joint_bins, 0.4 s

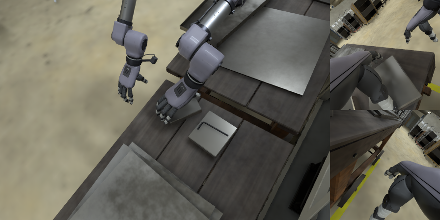R joints 42 -4 7 164 13 -164, 597 -107 647, 0 0 -100, 100 0 0, 96, tips 15 -12 123, 26 105 124, 5 106 125, -16 106 122, -40 102 103. L joints 24 -10 61 12 -53 -35, 589 126 738, 0 0 -100, -85 53 0, 96, tips 15 28 114, 28 -123 113, 5 -125 113, -18 -123 111, -43 -117 91. Torso joints 489. Base. Camera 829 388 1390, -26 -40 -88, -59 79 -18

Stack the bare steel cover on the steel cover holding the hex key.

128 128 128 128 128 128 255 128 128 128 128 128 128 128 128 128 128 128 128 128 128 128 129 128 124 128 131 127 255 128 128 128 128 130 130 128 128 129 128 133 131 129 131 130 128 128 128 128
